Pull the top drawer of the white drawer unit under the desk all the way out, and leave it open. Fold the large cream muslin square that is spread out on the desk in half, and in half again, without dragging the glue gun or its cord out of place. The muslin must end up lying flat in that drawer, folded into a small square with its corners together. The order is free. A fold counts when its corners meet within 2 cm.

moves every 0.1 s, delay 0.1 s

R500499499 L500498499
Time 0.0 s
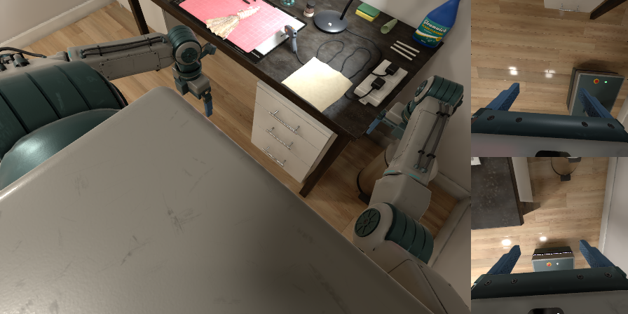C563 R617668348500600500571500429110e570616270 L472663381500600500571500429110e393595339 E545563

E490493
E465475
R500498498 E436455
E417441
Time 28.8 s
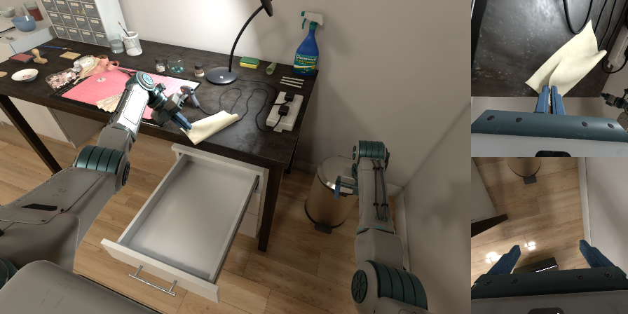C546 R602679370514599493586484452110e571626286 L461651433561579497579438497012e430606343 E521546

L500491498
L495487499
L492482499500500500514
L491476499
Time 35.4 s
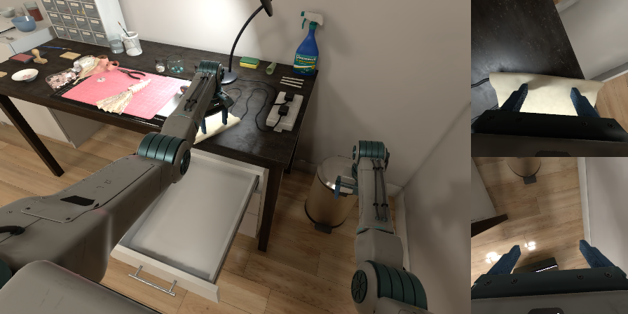C546 R602679370514599493586484452110e570626286 L483653436500600500419500441080e464600347 E521546

L496499501500500500500
hold
hold
hold
hold
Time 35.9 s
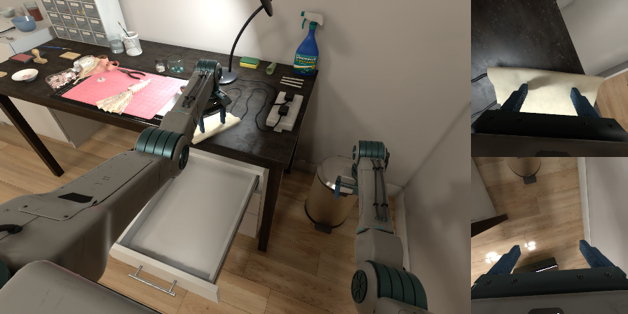C546 R602679370514599493586484452110e570626286 L482653437500600500419500441080e463598348 E521546

hold
L500497498
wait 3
L500492498
L500487498500499500494
L500483499500494499500
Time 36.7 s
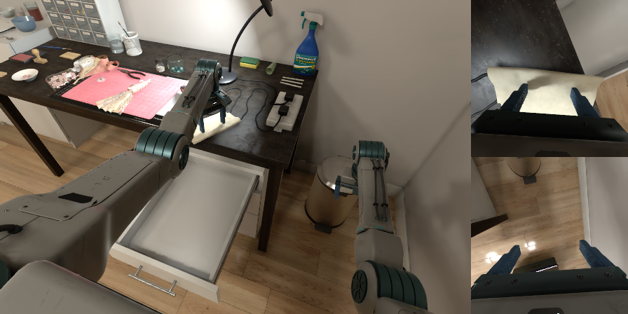C546 R602679370514599493586484452110e570626286 L482653437500600500419500441080e463598348 E521546

L499484500499489498484
L499488502499484498500
L498492503499481497485
L498495503499479497500
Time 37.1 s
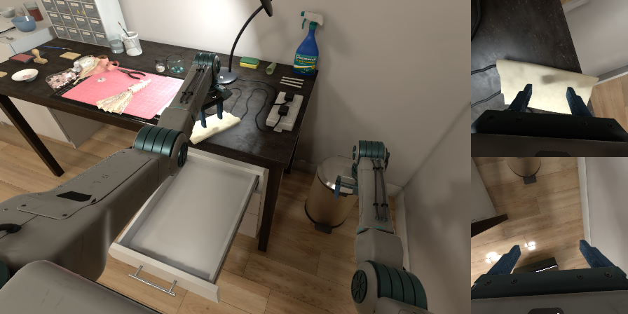C546 R602679370514599493586484452110e570626286 L481648438502600499427501432064e463596349 E521546

L497494503500478497491
L497494502499477497500
L497495502499477497492
L497495503499478497500
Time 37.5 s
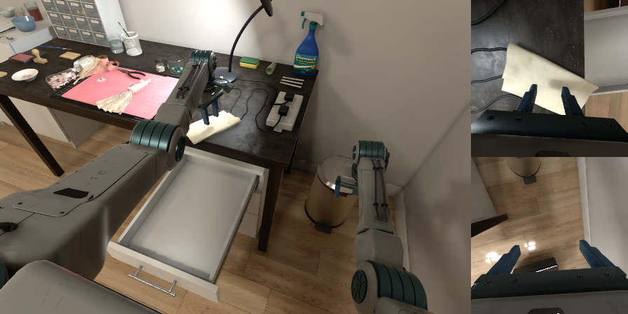C546 R602679370514599493586484452110e570626286 L480646440506600499448502415045e461594350 E521546

L498496502499478497500
L498497502500478497500
L498499502500478497500
L498500502499478497500
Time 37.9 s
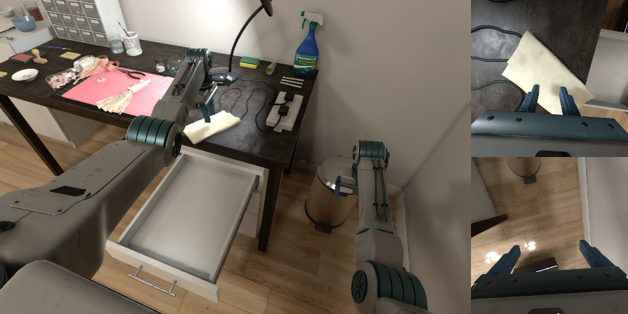C546 R602679370514599493586484452110e570626286 L480646441510600500473503404037e460592351 E521546

L498501502499478497500
L498501502499478497500
L498501502500478497500
L498501501499478497500
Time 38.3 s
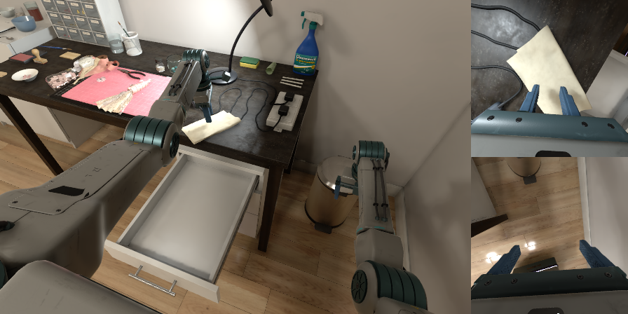C546 R602679370514599493586484452110e570626286 L479646443513599502498502400037e458592351 E521546

L498501501499478497500
L498501501499478497500
L498501502500478497500
L498501502500478497500
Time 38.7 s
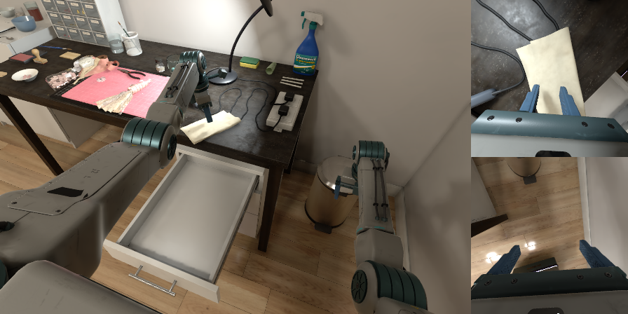C546 R602679370514599493586484452110e570626286 L478648444516599505529500404037e457594351 E521546

L498500502499479497500
L498500502499482497500
L498500501500486497500
L499499499500491498500
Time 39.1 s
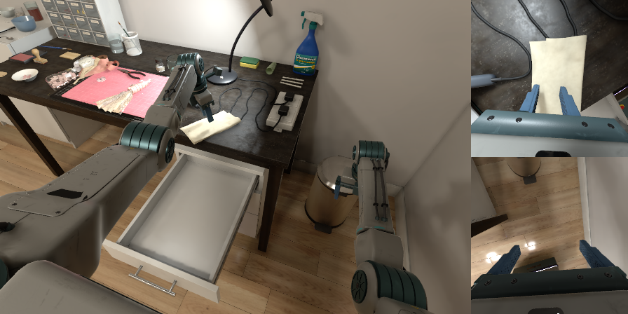C546 R602679370514599493586484452110e570626286 L477649445518598508552498415037e456595350 E521546

hold
L500498498
hold
hold
L500503498
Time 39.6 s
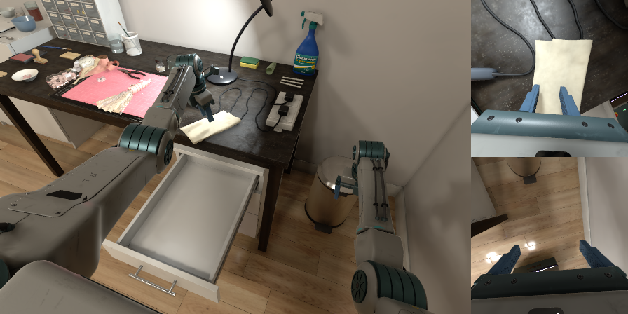C546 R602679370514599493586484452110e570626286 L477649446519598510559497419037e455596350 E521546

L500507498
L501511498
L501510498
L501507498
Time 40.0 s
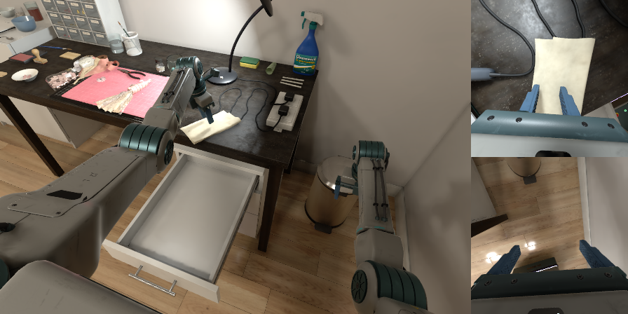C546 R602679370514599493586484452110e570626286 L477651446519598510559497419037e455596350 E521546

L500502498
hold
hold
hold
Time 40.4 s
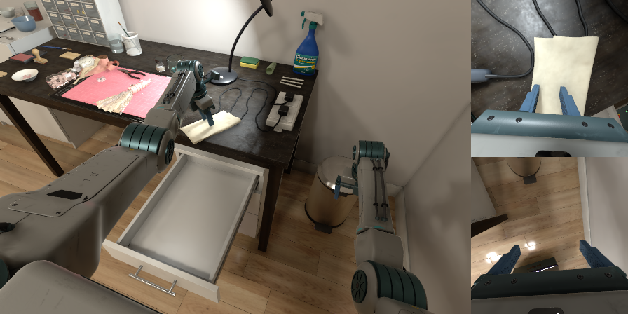C546 R602679370514599493586484452110e570626286 L477654446519598510559497419037e455596350 E521546

L500499498
L500500498
L500500498
hold
hold
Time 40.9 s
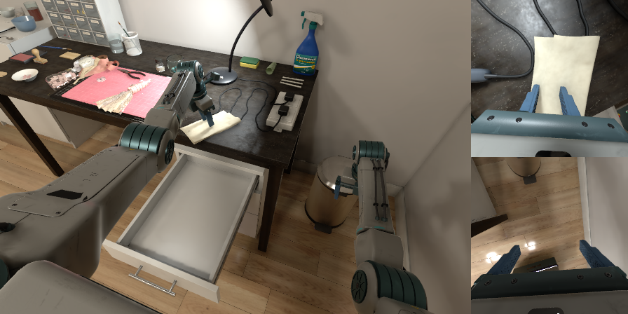C546 R602679370514599493586484452110e570626286 L477654446519598510559497419037e455596350 E521546

L501499497500500500494
L502500496
L502500495500500501489
L502500495
L503500495500500500487
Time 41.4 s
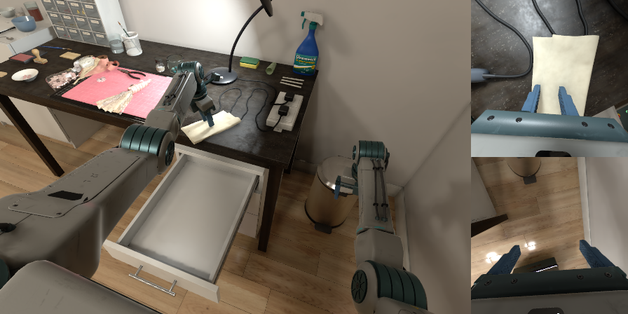C546 R602679370514599493586484452110e570626286 L477655445518598510559497419026e455597350 E521546

L503499495
L503500495
hold
hold
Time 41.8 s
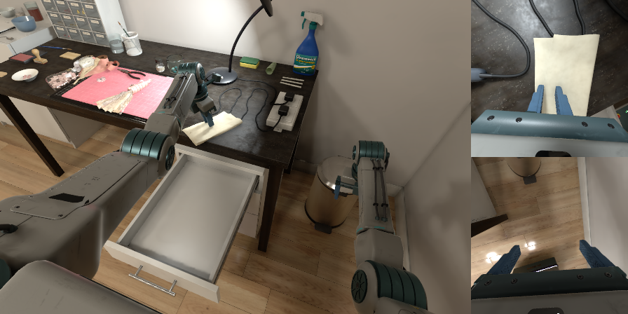C546 R602679370514599493586484452110e570626286 L478655444519598510559497419021e455599349 E521546

hold
L500500497500500500500
L500500498501500501500
L500500498502500502495
L501500497
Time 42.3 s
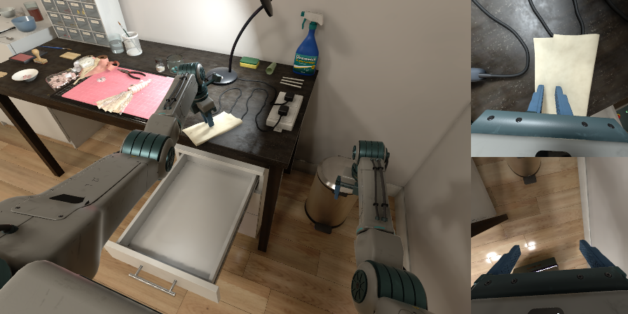C546 R602679370514599493586484452110e570626286 L478655444518598510559497419021e455600348 E521546

L502500496501500500491
hold
L502500496500500500500
hold
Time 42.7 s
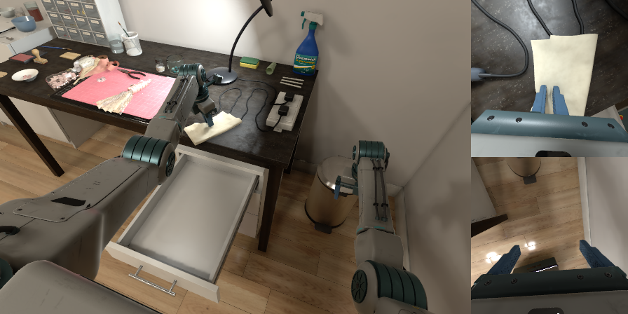C546 R602679370514599493586484452110e570626286 L478655444517598512559500419012e455602347 E521546

hold
L501500498504500503500
L501500498509500506500
L501499498512500509500
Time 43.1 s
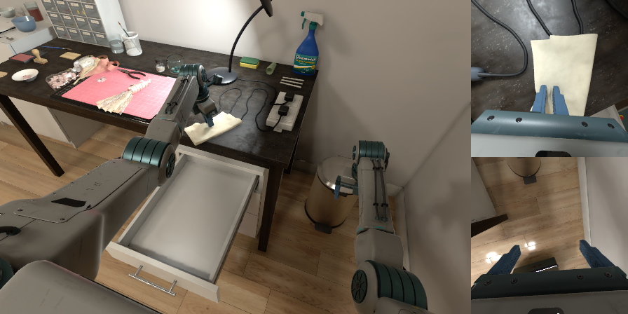C546 R602679370514599493586484452110e570626286 L478655443516598513559501419012e455603346 E521546

L501500498512500509500
L501500499509500506503
L501501499505500503503
L500502499501500501503
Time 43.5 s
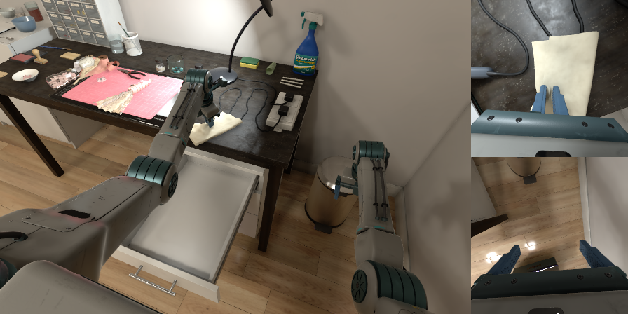C546 R602679370514599493586484452110e570626286 L479654443507596527558518421011e456613341 E521546

hold
L501502499500500500497
hold
hold
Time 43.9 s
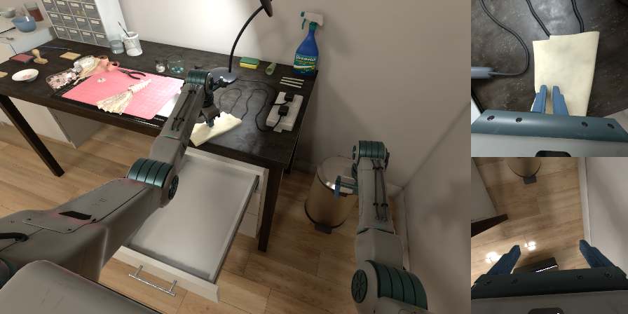C546 R602679370514599493586484452110e570626286 L479654444506596528558519421011e456613340 E521546

L500502499
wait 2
L500500499499500500503
L500498499498500499500
L500496498494500496500
L500495496491501493500
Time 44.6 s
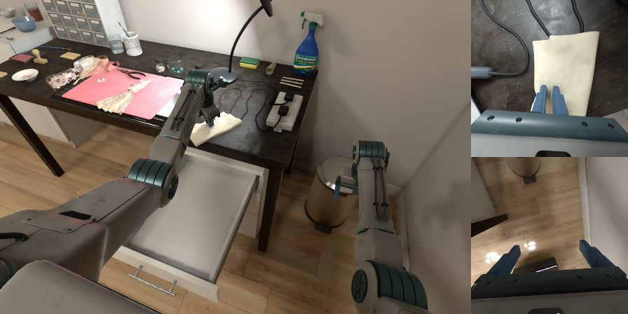C546 R602679370514599493586484452110e570625286 L479654443506596527558518421014e456613341 E521546

L499494496489501492497
L499494496490500493500
L499495497493500495500
hold
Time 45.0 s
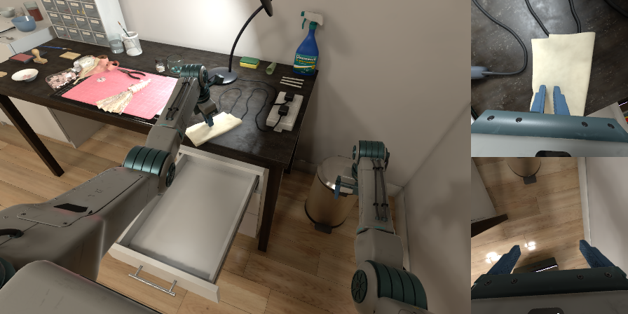C546 R602679370514599493586484452110e570626286 L478653442514598515558504419014e455606345 E521546

hold
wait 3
L500498498500500500508
L501498498499500500515
hold
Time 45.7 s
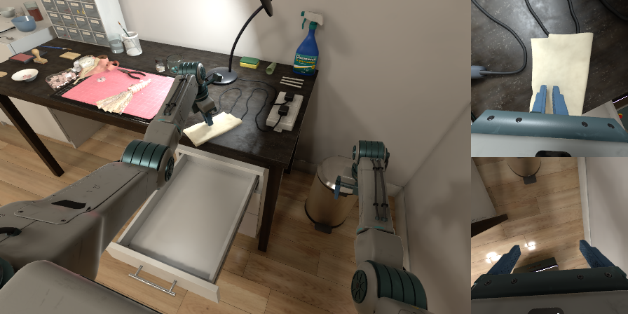C546 R602679370514599493586484452110e570626286 L478653442517598512558500419011e454604346 E521546

L501497498499500499522
hold
hold
L500501499
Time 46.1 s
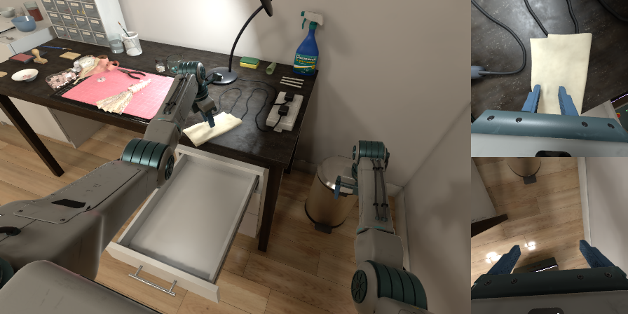C546 R602679370514599493586484452110e570626286 L478652442518598511558498419033e454604346 E521546

L500504500499499500500
L500504499
L500501499500500500500
hold
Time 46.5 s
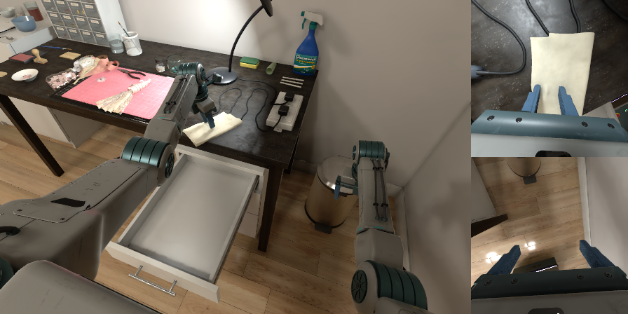C546 R602679370514599493586484452110e570626286 L478654442518598510559498419033e455603347 E521546

hold
hold
L500499498
L500500498
L500501499
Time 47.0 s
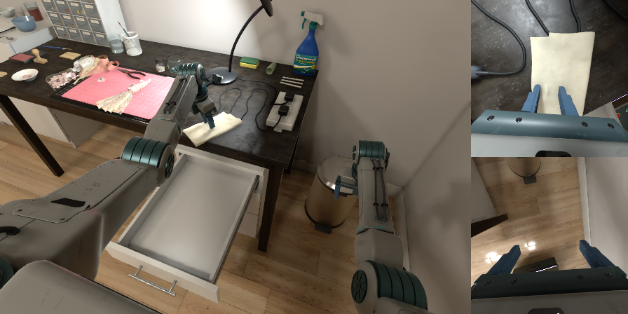C546 R602679370514599493586484452110e570626286 L478654442518598510559498419033e455603347 E521546

L501501499
L501501498
L501501498500500500504
L500501499
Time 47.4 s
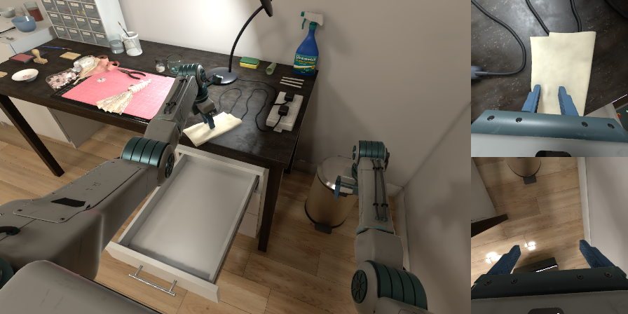C546 R602679370514599493586484452110e570626286 L478655443518598511559498419033e455603347 E521546

L499501500500500500508
L499501500
L498501501
hold
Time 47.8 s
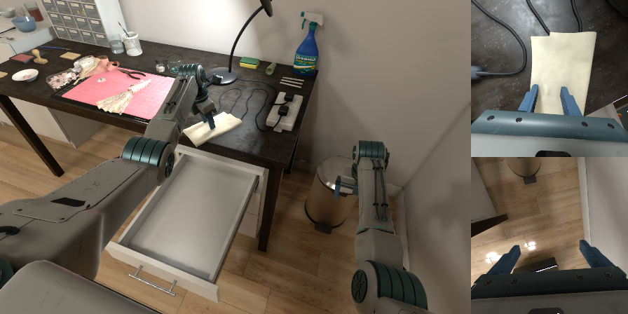C546 R602679370514599493586484452110e570626286 L478655443518598511559498419041e455602347 E521546

hold
hold
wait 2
L500500498501500501500
L500501498
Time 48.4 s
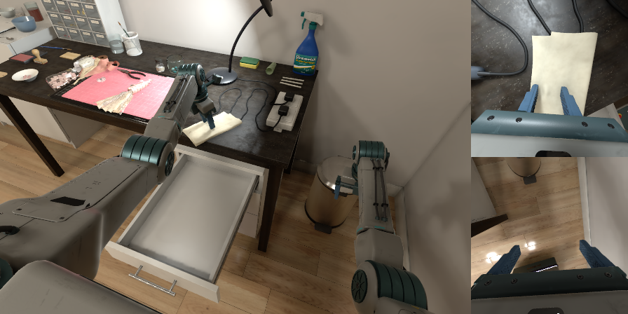C546 R602679370514599493586484452110e570626286 L478655443518598511559498419041e455602348 E521546

L500501498501500501500
hold
hold
hold
L500501498501500501500
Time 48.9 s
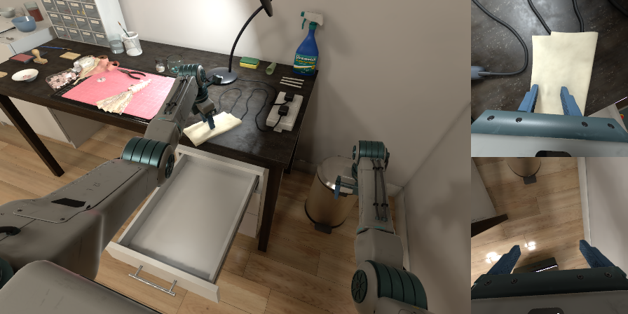C546 R602679370514599493586484452110e570626286 L478655443517598512559500419041e455603347 E521546

L500500498502499501500
hold
L500501498501500501494
L501501497
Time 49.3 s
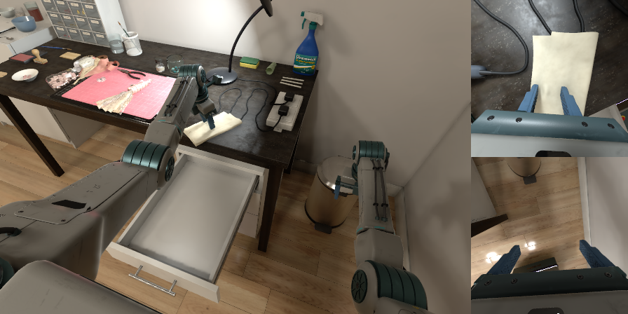C546 R602679370514599493586484452110e570626286 L478655443516598514559502419041e455604346 E521546

L502502496501500500488
L503502495
L503502495500500500482
L503501495
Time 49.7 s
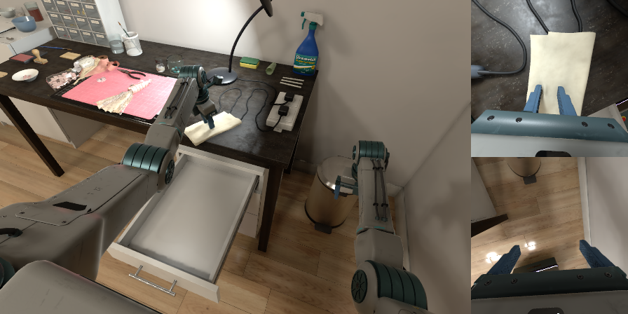C546 R602679370514599493586484452110e570626286 L478655443516598514559502419023e455606345 E521546

L503501495500500500494
L503502495500500500500
L503502495
hold
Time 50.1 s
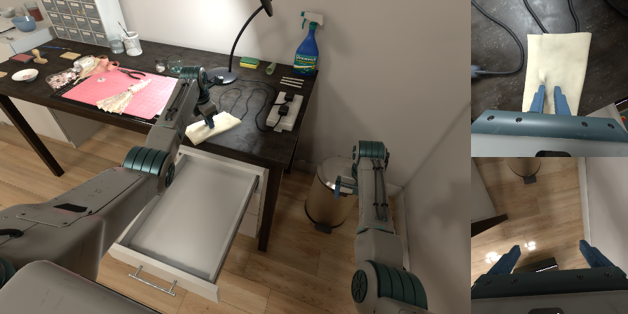C546 R602679370514599493586484452110e570625286 L479655442516598514559502419017e455607344 E521546

L502501497
hold
L501501498
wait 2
L501501498498500499500
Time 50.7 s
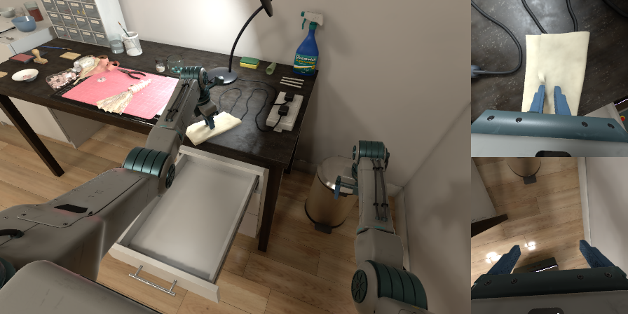C546 R602679370514599493586484452110e570626286 L479655441516598514559502419017e455608344 E521546

L501500498494500496500
L500500498492501495500
hold
L500500499497500498494
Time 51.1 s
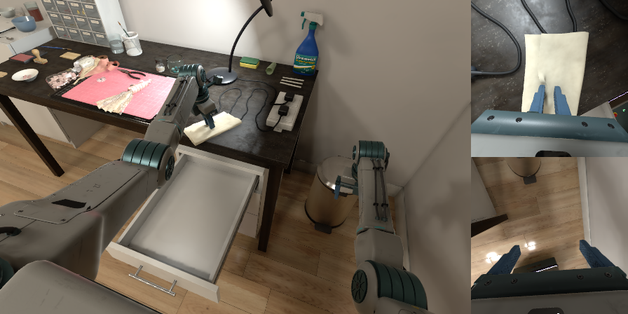C546 R602679370514599493586484452110e570626286 L479655441520598508558495419017e455604346 E521546

L499501500
L498501501500500500491
L498500502500500500500
L498500502500500500495
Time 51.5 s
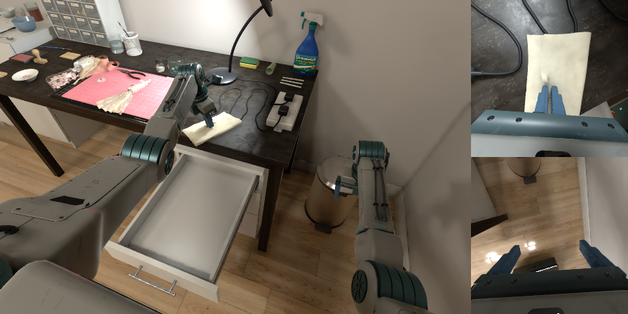C546 R602679370514599493586484452110e570626286 L479655441521598506558493419005e455601348 E521546

L498500502
L498500500
hold
L499500499
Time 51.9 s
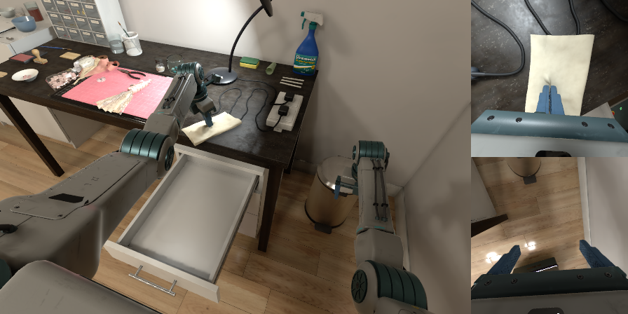C546 R602679370514599493586484452110e570626286 L478655442521598506558493419002e455599349 E521546

hold
hold
hold
L498497499
L497495500
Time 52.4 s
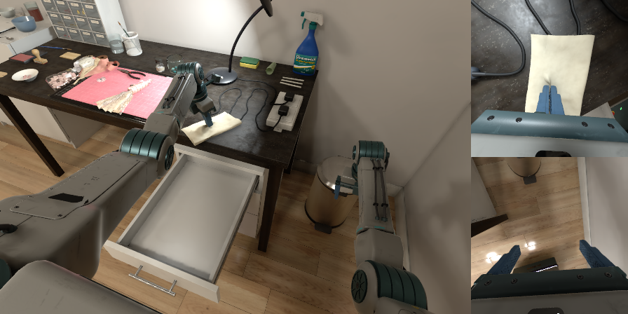C546 R602679370514599493586484452110e570626286 L478655443521598506558493419002e455599349 E521546

L496491502
L495488503
L494487504501500500500
L493488504
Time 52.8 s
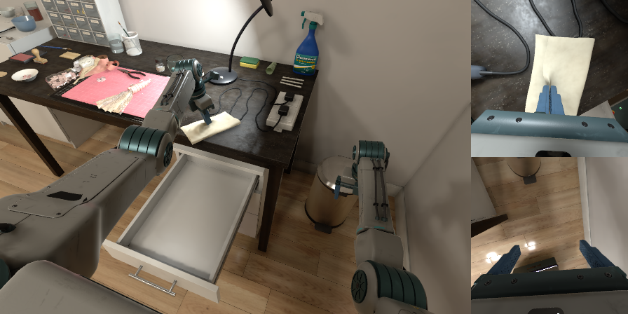C546 R602679370514599493586484452110e570626286 L477653443521598506558493419002e454597349 E521546

L492491505503500499500
L492494506505500499500
L492496506505500499500
L494497504505500500500
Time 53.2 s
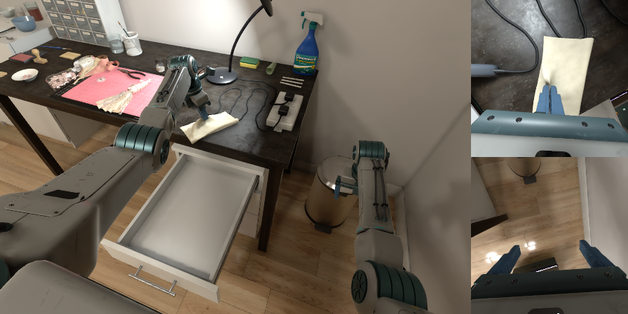C546 R602679370514599493586484452110e570626286 L474650446522597510558495419002e453596350 E521546

L496497502
L499498500502500500500
hold
hold
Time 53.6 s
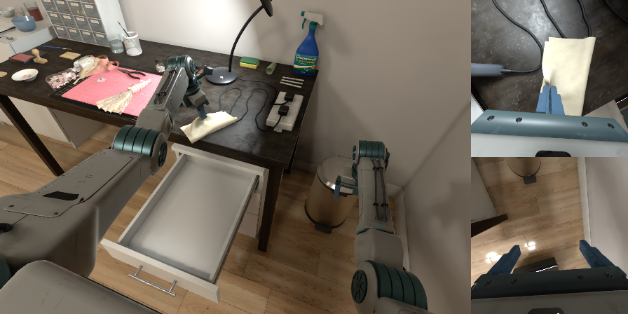C546 R602679370514599493586484452110e570626286 L473650448522597513558498419002e451597350 E521546

L500498498
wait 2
L499498499
L497499499
L494499500
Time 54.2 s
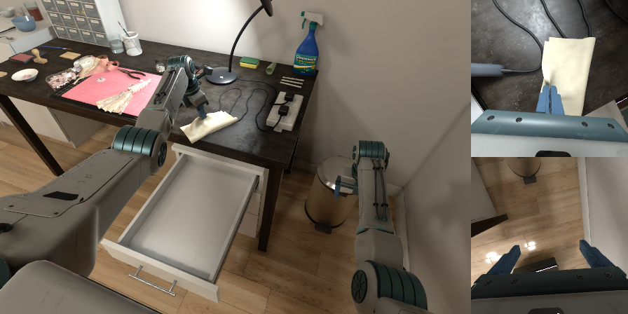C546 R602679370514599493586484452110e570626286 L472650448522597513558498419002e451597350 E521546

L493500501
L493502501
L495504500
L497505498
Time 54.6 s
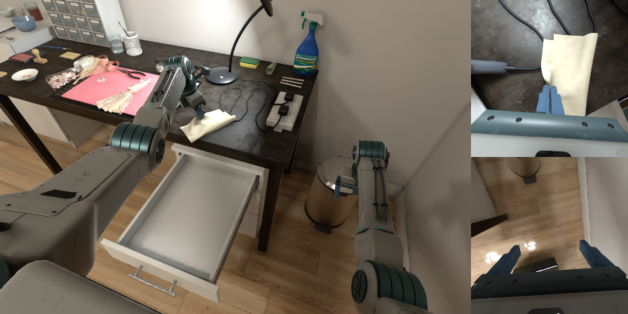C546 R602679370514599493586484452110e570626286 L470650449522597513558498419002e450596350 E521546

L498504498
hold
hold
hold
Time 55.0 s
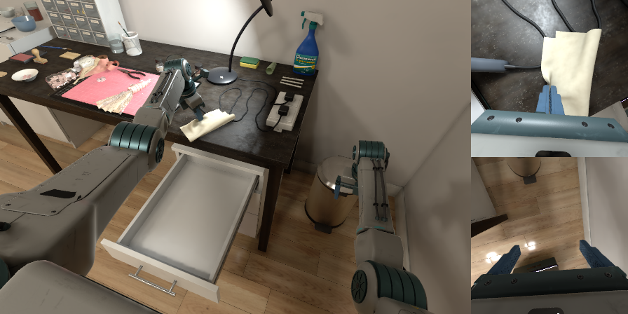C546 R602679370514599493586484452110e570626286 L469653449522597513558498419002e450595351 E521546

L502497497500501500500
L503495497500503500500
L505494497500505500500
L506495497500505500500
L506499497500504500500
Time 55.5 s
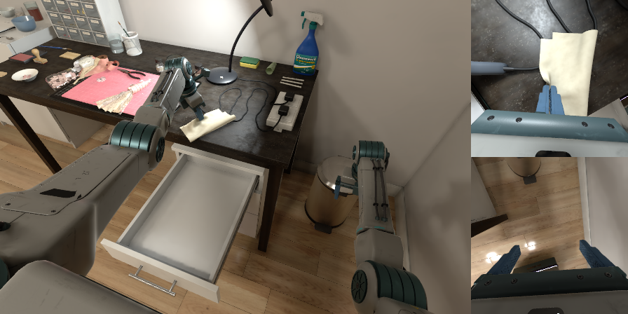C546 R602679370514599493586484452110e570626286 L470652449523597512555498416002e450595351 E521546

L505502497
L504503497
L503503497
hold
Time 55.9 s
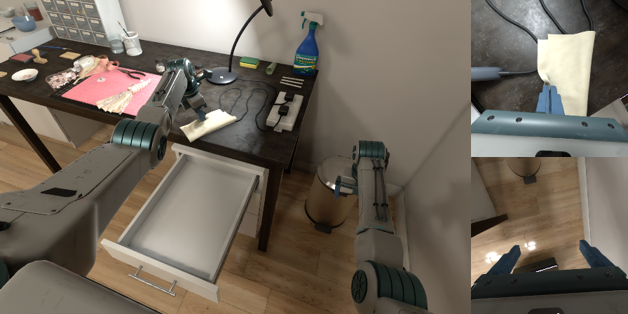C546 R602679370514599493586484452110e570626286 L472653448523597512553498415002e451594351 E521546

hold
hold
L501495497501502500500
L502492497501504500500
L504488496500506500500
